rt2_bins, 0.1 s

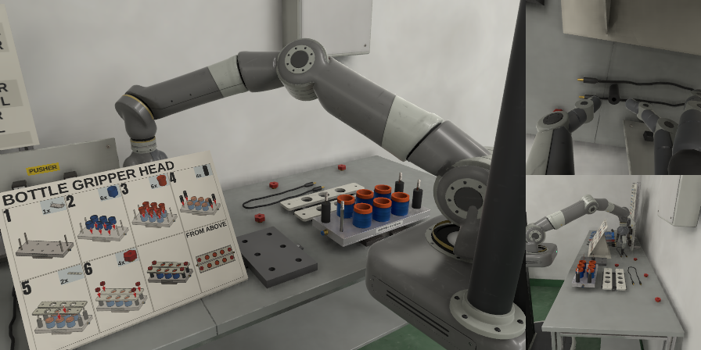R 669 397 82, 5 0 -100, -9 100 0, 42, tips 0 -34 176, 30 123 159, 0 31 178, -30 124 157. Base. Camera -268 625 524, 80 -48 -36, -53 -85 -4

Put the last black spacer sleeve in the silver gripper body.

0 128 128 125 128 128 128 186 128 128 128 128 128 128 128 128 128 128 128 128 128 128 128
